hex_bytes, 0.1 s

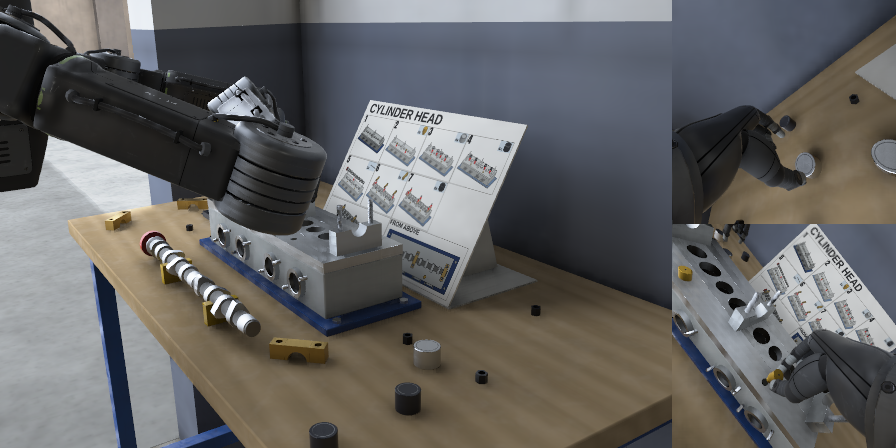R -77 303 1021, 0 100 -1, 68 0 73, 4, tips 13 26 104, 13 48 105, 5 38 53, -9 36 47, -18 35 42. L -84 367 1482, 0 100 0, -75 0 -66, 36, tips 12 -6 105, 12 -73 105, 5 -36 62, -8 -33 55, -18 -32 50. Base. Camera 442, -1 30 95, 100 3 0

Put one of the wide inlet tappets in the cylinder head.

800800800800800800FFF8008008008008008008008008008008008008008008008008008008008008008FB800800800800800800800800800800800800800800800800800800
